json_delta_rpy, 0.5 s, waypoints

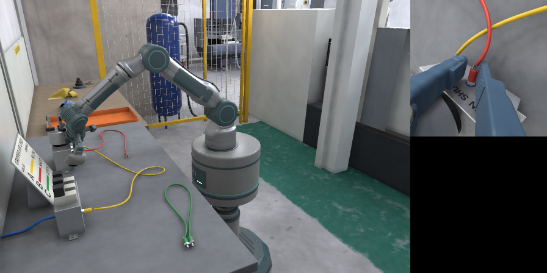R 662 -159 48, -2 -59 -81, 4 81 -59, 20. Base. Camera 768 1195 618, -44 -81 -38, -88 48 -1

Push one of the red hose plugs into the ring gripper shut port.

{"arm": {"position": {"x": -0.3, "y": 1.1, "z": -1.3}, "rotation": {"roll": -0.1, "pitch": -0.2, "yaw": -0.1}, "grip": 0.19}, "base": {"forward": 0.1, "left": -0.1, "turn_left": 0.0}}
